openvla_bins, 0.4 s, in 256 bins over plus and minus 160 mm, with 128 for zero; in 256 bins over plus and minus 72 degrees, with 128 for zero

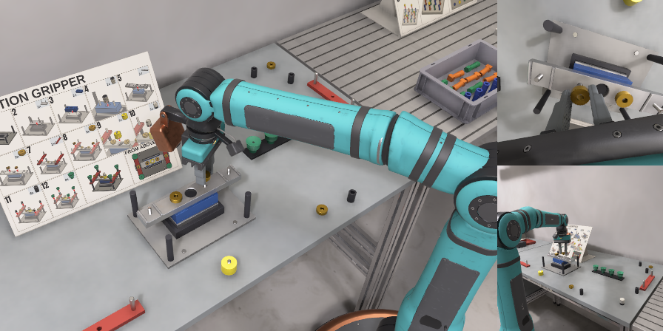R -97 19 1241, -4 69 72, -41 64 -65, 26. Base. Camera 1031, 4 -70 -72

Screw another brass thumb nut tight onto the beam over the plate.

129 135 135 128 127 129 34 128 128 128
